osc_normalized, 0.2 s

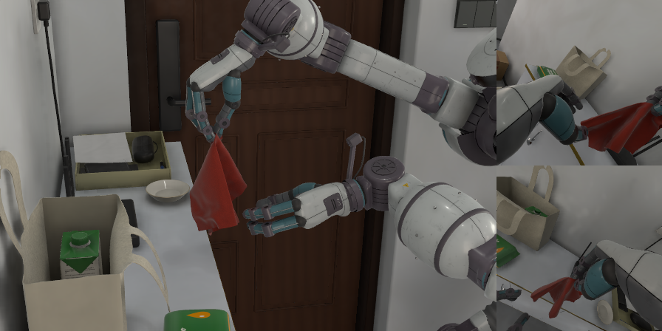R 860 112 1228, 0 0 -100, 100 0 0, 0, tips 23 54 150, 35 68 155, 6 63 152. L 786 209 1092, 82 -49 -30, -52 -86 0, 42, tips 21 -27 153, 30 -89 155, 6 -89 154. Camera 1044 1404 1679, -18 -91 -37, -98 19 1

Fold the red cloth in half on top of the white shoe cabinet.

[0.001, -0.002, 0.000, 0.000, 0.000, -0.001, 1.00, 0.000, 0.000, 0.000, 0.000, 0.000, 0.000, 0.000, 0.000, 0.000, 0.080, -0.076, -0.011, -0.019, -0.024, 0.105, 0.30, 0.000, 0.000, 0.000, 0.000, 0.000, 0.000, 0.000, 0.000, 0.000]
